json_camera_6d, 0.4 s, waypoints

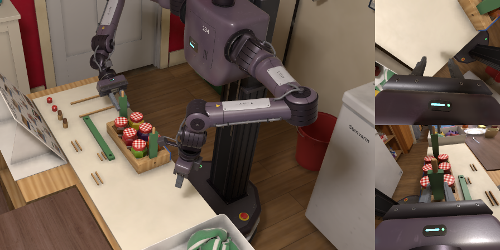R -247 -72 1865, 46 83 -31, -85 30 -44, 29. L -17 167 1582, -16 65 74, 32 -67 67, 55. Base. Camera 1280, 7 -77 -64
{"right": {"position": [-0.247, -0.072, 1.865], "rotation": [0.275, -0.467, -0.840, -0.846, 0.298, -0.442], "gripper": 0.029}, "left": {"position": [-0.017, 0.167, 1.582], "rotation": [-0.933, -0.346, 0.099, 0.320, -0.674, 0.665], "gripper": 0.055}, "base": [0.000, 0.000, 0.000]}

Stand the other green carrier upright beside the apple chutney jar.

{"right": {"position": [-0.247, -0.071, 1.866], "rotation": [0.274, -0.466, -0.841, -0.847, 0.298, -0.441], "gripper": 0.041}, "left": {"position": [-0.017, 0.167, 1.582], "rotation": [-0.933, -0.346, 0.099, 0.321, -0.674, 0.665], "gripper": 0.055}, "base": [0.000, 0.000, 0.000]}
